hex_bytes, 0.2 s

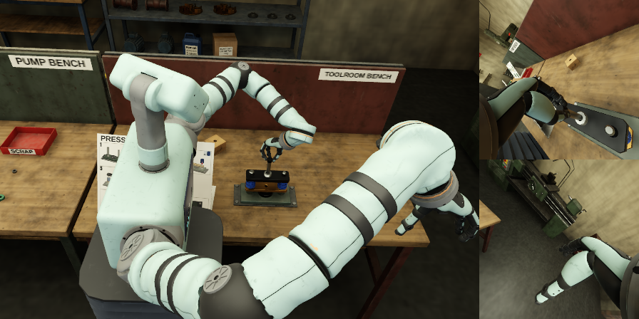R 333 468 361, 0 100 0, 100 0 0, 81, tips 13 -10 103, 18 89 104, 3 90 105. L 155 881 994, -4 100 0, 82 3 -57, 9, tips 12 -28 104, 18 -47 105, 3 -53 105. Base. Camera 1083, 3 67 74, 100 -4 0

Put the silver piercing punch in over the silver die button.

8008008008008008000008008008008008008008008008008037FF85F8067FB7FDFFF8127FD806800800800800800800800800800
